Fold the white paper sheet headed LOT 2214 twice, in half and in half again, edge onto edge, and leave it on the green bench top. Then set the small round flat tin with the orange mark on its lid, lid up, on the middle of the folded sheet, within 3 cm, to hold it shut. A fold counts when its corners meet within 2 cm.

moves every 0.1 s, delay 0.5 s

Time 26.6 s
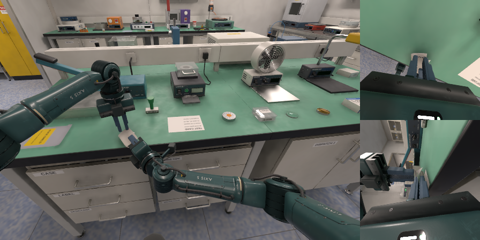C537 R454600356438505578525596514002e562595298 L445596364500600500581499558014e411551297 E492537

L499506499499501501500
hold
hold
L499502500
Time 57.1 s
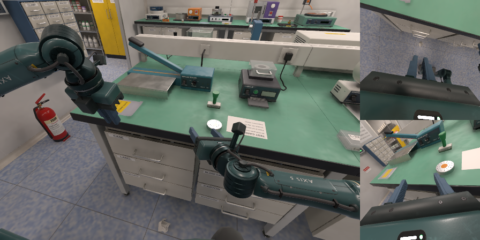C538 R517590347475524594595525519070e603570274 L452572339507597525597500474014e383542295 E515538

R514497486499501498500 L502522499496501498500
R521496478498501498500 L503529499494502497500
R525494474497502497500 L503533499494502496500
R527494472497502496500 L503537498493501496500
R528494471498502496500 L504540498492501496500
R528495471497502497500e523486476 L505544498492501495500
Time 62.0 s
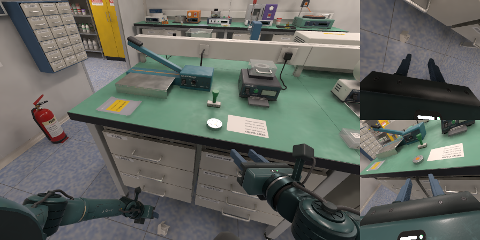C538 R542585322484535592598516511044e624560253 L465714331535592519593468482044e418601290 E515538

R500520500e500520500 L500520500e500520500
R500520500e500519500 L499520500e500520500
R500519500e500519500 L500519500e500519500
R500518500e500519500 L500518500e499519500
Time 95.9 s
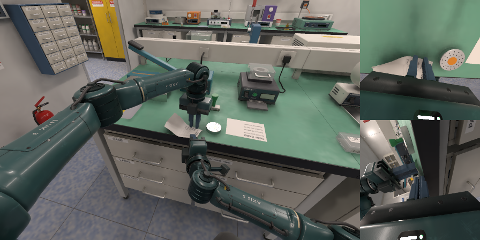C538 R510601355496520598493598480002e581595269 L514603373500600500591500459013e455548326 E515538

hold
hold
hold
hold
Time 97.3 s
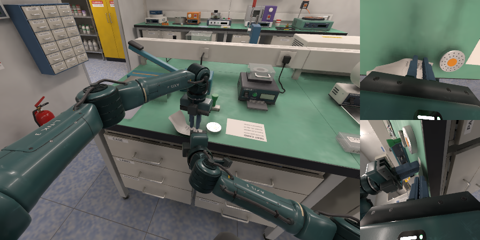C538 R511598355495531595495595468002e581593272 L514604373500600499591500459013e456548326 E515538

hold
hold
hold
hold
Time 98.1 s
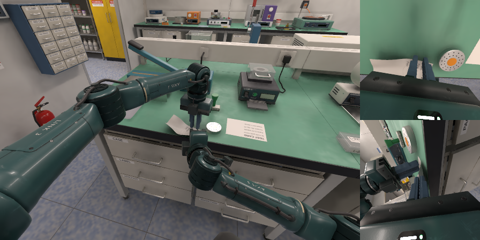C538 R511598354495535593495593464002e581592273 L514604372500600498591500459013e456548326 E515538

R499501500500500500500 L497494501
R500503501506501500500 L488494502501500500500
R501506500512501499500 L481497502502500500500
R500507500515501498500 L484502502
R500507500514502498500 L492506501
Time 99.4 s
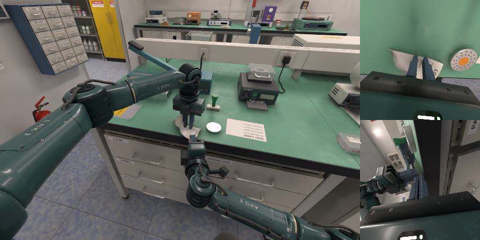C538 R510601354498514599496599485002e580597268 L508604374500600501591500459013e449549327 E515538

R501500493
R501500493
hold
hold
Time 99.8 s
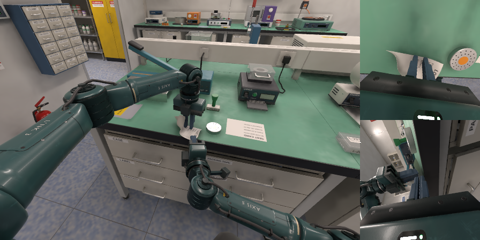C538 R511601353498515599496599485002e581597268 L508604373500600500591500459013e449548327 E515538

hold
hold
hold
hold
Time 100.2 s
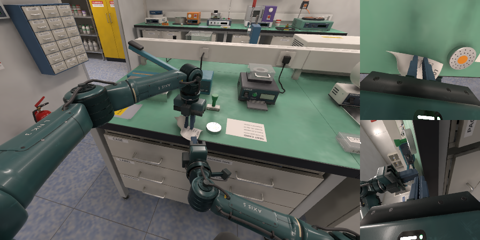C538 R511601352498515599496599485002e582597267 L508604373500600500591500459013e449548327 E515538

hold
R501500496
R501499494
R502499493
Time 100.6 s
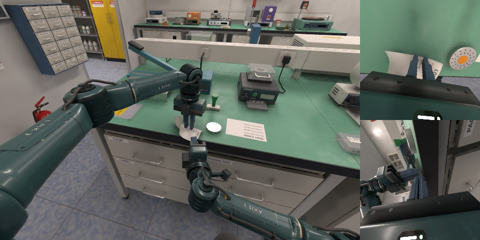C538 R511601351497515599496599485002e582597267 L508604373500600500591500459013e449549327 E515538

R502500493
hold
hold
hold
R501500495
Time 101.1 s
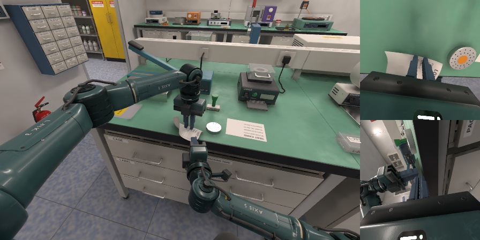C538 R511600351497515599496599485002e582597267 L508604373500600500591500459013e449549327 E515538

hold
hold
R500500499
R499501503
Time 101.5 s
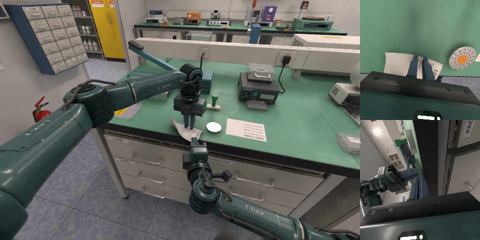C538 R512600350497515599496599485002e582598266 L508604372500600499591499459013e449549327 E515538

R498501505
R498501508
R498501508 L498509501
R498501507 L500507498
hold
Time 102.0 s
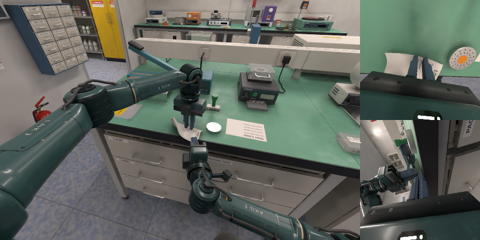C538 R511601351498515599496599485002e582598267 L508604373500600500591500459012e449549327 E515538

hold
R500501503
hold
hold
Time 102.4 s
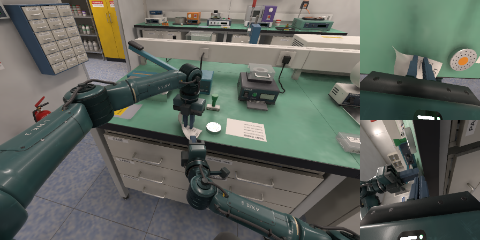C538 R510601353498515599496599485002e580597268 L508604373500600501591501459014e449548327 E515538

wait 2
R500500499 L501500498500500500500
R500501496e503498500 L503494497500501500500
R501502496502498498500 L513492493499504499500
R501501498504496497500 L522495490499508499500
R501501499503497498500 L520501492
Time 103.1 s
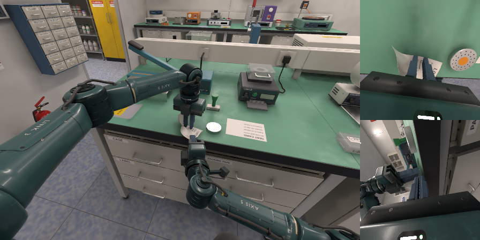C538 R510601353498515599496599485002e580597268 L508604373499600501591501459014e449548327 E515538

R500500500501499499500 L511506497500502500500
L503512499
R500501500 L501515500
R500501498 L500512500
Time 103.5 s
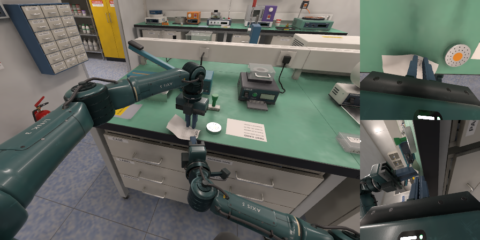C538 R511601352496512599499599488002e582597267 L513602370500600501588500453013e452547326 E515538

R499502496
R499501495
R499501494
R499501494 L499512500
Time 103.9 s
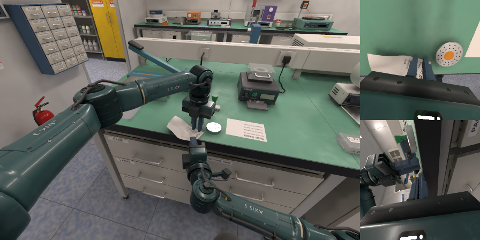C538 R511601352495511599500599489002e583597267 L516604370500600501587501452014e454549326 E515538

R498500493
R497500492
R497500493
R497500493
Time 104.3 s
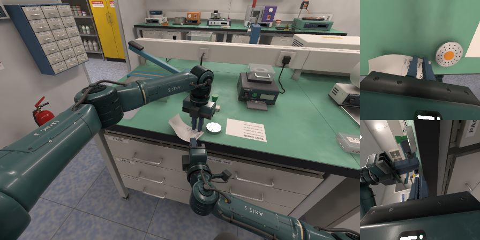C538 R511601351495511599500599489002e583597267 L516604370500600501588501452013e455548326 E515538

R497500494
hold
hold
hold
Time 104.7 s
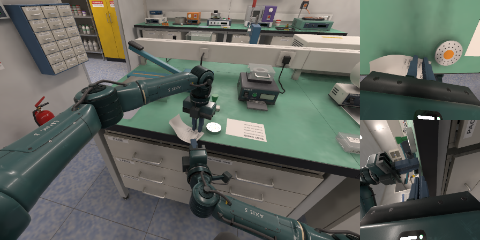C538 R511601350496511599500599489002e583598266 L516604369499600500588501452013e455549326 E515538

R498500493500497500500
R499500491500495500500
R499500490500494501500
R498500490500494501500
hold
L498512505
hold
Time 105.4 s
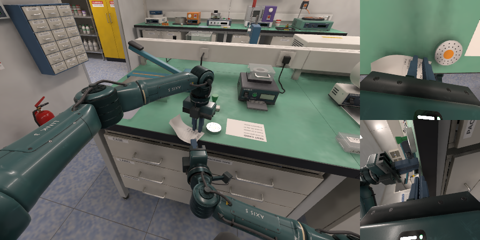C538 R511601349493511599501599489002e585597265 L516604369500600500588500452013e455549326 E515538

hold
hold
hold
R498501499
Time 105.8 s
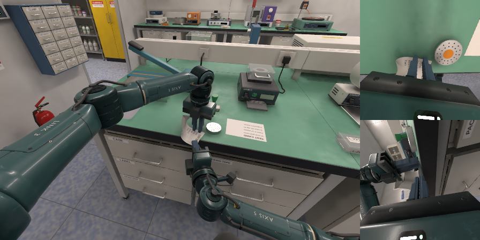C538 R512601348490511599501599489002e587597265 L516604369500600500588500452013e455549327 E515538

R498501501
R499501502500498500500 L499509503
R499501502 L499507501
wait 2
R499501501500499500528
hold
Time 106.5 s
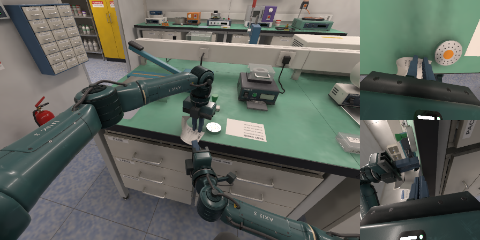C538 R512601348489511599501599489002e587596265 L516604369500600500588501452013e455549327 E515538

hold
hold
hold
hold
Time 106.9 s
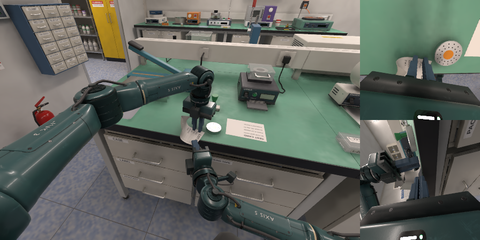C538 R512601348488511599501599489002e588596264 L516604369500600501588501452013e454548326 E515538

R500501500500501500500
R501502498503502500500
R501503495507504501500
R501504489507508501500
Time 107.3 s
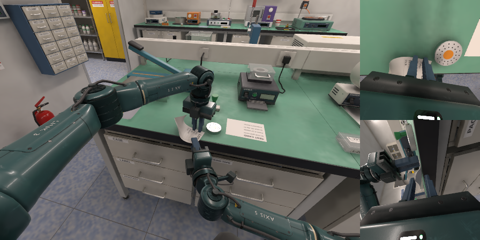C538 R511601348488511599501599489030e588596264 L516604369500600501587501452013e454548326 E515538

R501502485505512500500e483513494
R502501485502514500500e480512496
R502502488501513500500
R501502493500508500500
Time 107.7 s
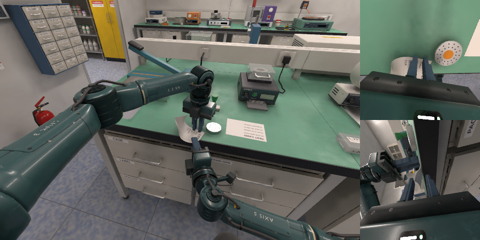C538 R512602347490507599501600493030e586598263 L516604369500600501587501452013e454548326 E515538

R500501498
hold
R500501501500500500500
hold
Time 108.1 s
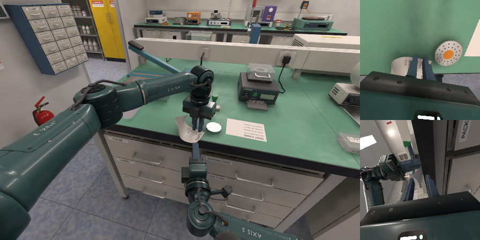C538 R512602340510500600499600500030e578604260 L516604369500600501587501452013e454548326 E515538

hold
hold
hold
R500498501497496499488
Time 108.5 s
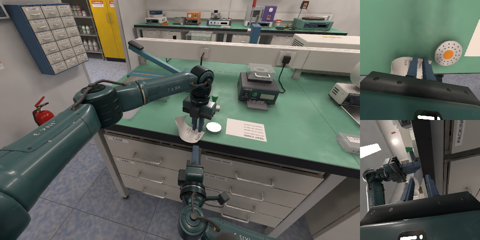C538 R513602340512501599500600499030e577604260 L516604369500600501587501452013e454548326 E515538

R502495501494492497500
R504493502491488495500
R504491502488485494500
R504490501487483494500
R503491501487483494500
R500495505488483493500e528468513
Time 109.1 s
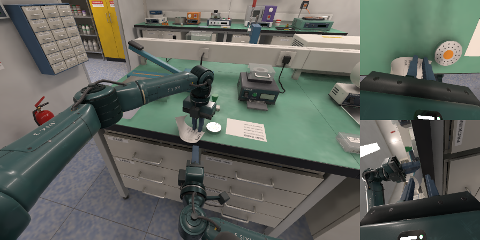C538 R513601340508503600501600496026e581603260 L516604369500600501587501452013e454548326 E515538

R497500509490483493500e522468515
R498502509492487495500
R498503507494491496500
R499502505
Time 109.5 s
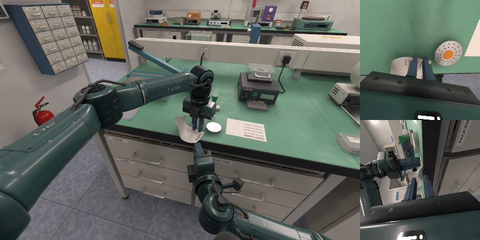C538 R514598340486521597513597481018e594593263 L516604369500600501587501452013e454548326 E515538

hold
hold
hold
hold
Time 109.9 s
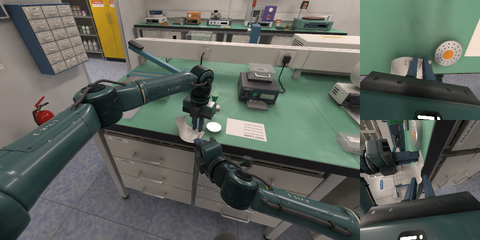C538 R513597343468536588527592472018e601582268 L516603369500600501587501452013e454548326 E515538

R500502501
hold
hold
R499501501
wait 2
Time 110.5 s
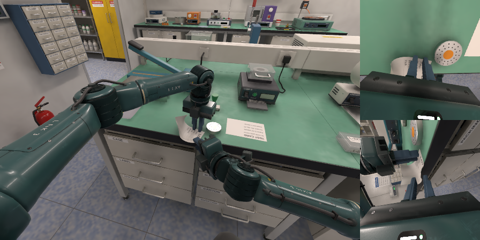C538 R513597343467538587529591471018e602581268 L516603369500600501587501452013e454548326 E515538

R500502504
R499504508
R498504509
R498504508
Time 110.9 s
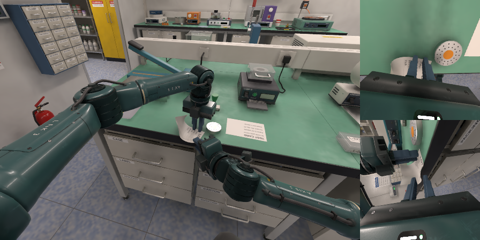C538 R513598343467538587529591471018e601581269 L516603369500600501587501452013e454548326 E515538

R499503506
hold
hold
hold
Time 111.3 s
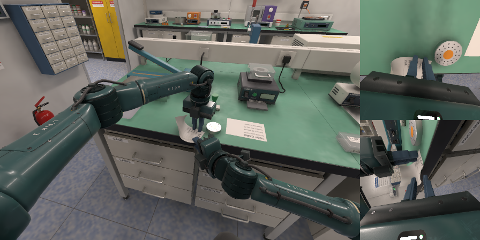C538 R512599346467538587529591471018e600582269 L516603369500600501587501452013e454548326 E515538

R500501501500499500482
hold
hold
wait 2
R501501501
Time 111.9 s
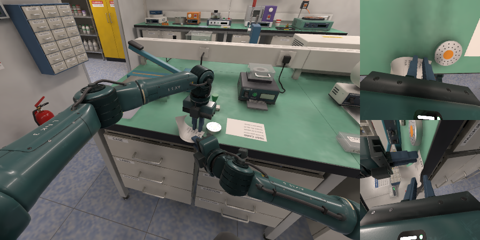C538 R512599347466537586529591472018e600582270 L516603369500600501587501452013e454548326 E515538

R501502500502501502500 L499503500
R500505499506502507500 L498495499500500500500
R500507499510503511500 L491490494500499500500
R499508497513502513500 L479488486500497500500
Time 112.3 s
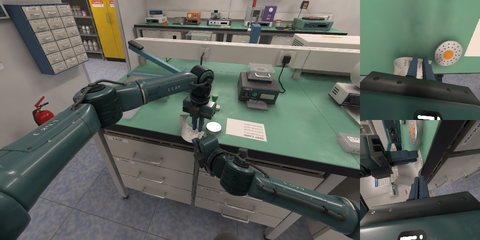C538 R512599347466537586529591472002e600581270 L516603369500600501587501452013e454548326 E515538

R499506497511501511500 L476495484499497500500
R499503498 L485505490
L495513496
R500500500 L499517499
